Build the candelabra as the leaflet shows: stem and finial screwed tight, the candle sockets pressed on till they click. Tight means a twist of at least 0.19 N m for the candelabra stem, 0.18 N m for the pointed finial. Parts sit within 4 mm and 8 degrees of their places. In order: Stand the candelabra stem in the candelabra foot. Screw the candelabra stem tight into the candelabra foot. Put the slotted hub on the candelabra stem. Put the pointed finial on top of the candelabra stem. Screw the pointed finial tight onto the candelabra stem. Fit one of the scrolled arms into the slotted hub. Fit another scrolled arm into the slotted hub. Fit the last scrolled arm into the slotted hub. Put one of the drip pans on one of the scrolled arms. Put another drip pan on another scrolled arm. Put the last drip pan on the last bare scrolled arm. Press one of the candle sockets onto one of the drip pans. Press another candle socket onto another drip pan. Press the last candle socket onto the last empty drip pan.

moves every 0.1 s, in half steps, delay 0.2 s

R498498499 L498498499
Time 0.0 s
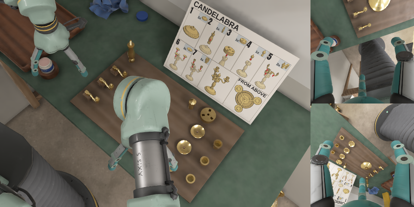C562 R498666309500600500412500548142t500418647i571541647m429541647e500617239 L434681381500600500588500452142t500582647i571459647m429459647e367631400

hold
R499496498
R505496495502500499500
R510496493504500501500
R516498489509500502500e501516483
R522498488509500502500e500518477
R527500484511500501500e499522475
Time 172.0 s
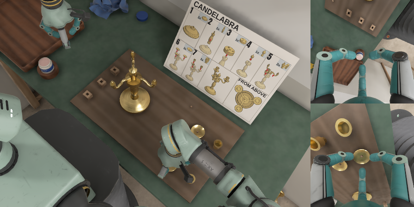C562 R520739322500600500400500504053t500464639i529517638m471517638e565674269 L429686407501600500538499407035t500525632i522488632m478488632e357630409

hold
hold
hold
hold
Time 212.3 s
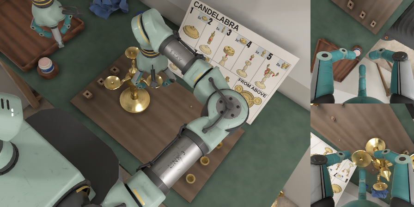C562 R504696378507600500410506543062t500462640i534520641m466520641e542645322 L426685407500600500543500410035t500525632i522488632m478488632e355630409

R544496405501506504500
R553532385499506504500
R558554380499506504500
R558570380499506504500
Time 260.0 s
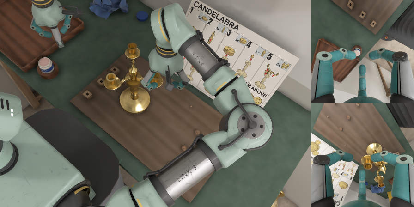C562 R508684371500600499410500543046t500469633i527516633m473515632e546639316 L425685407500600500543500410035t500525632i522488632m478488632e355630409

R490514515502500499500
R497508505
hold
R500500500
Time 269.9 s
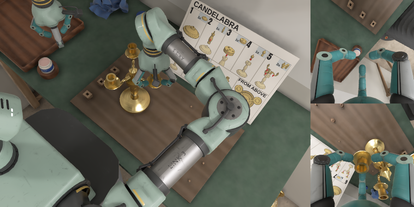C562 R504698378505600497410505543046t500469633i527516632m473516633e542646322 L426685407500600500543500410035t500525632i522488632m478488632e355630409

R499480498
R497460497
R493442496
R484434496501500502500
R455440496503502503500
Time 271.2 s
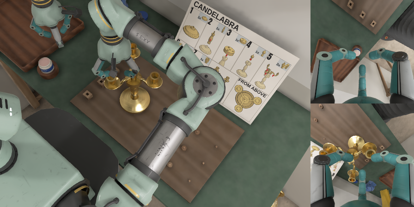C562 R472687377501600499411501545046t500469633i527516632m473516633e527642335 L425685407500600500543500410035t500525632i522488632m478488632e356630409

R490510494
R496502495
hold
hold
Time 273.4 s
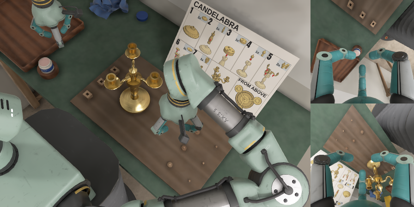C562 R523684330500600500408500539046t500469633i527516632m473516633e565643272 L426685407500600500543500410035t500525632i522488632m478488632e355630409

R564500441
R546500458
R525498477
hold
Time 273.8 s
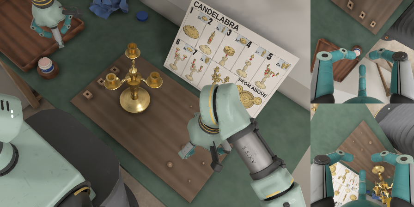C562 R537685317500600500407499537046t500469633i527516632m473516633e566644254 L426685406500600500543500410035t500525632i522488632m478488632e355630409

R501498496
hold
hold
hold
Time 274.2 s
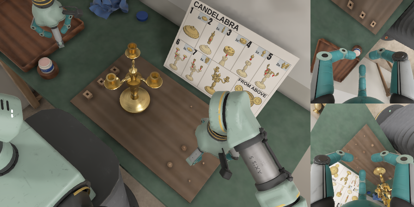C562 R540685315500600500407500537046t500469633i527516632m473516633e566644252 L426685407500600500543500410035t500525632i522488632m478488632e355630409

hold
R496498501
hold
hold
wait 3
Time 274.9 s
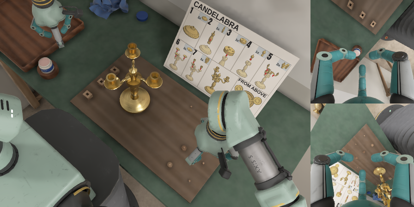C562 R539685315500600500407500537046t500469633i527516632m473516633e566644252 L426685407500600500543500410035t500525632i522488632m478488632e355630409

hold
hold
hold
hold
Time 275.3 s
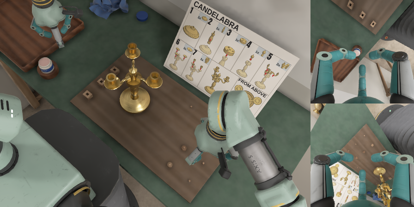C562 R539685315500600500407500537046t500469633i527516632m473516633e566644252 L426685407500600500543500410035t500525632i522488632m478488632e355630409

hold
hold
hold
hold
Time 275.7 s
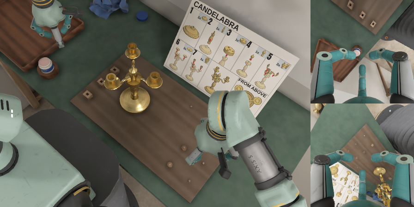C562 R539685315500600500407500537046t500469633i527516632m473516633e566644252 L426685407500600500543500410035t500525632i522488632m478488632e355630409

done
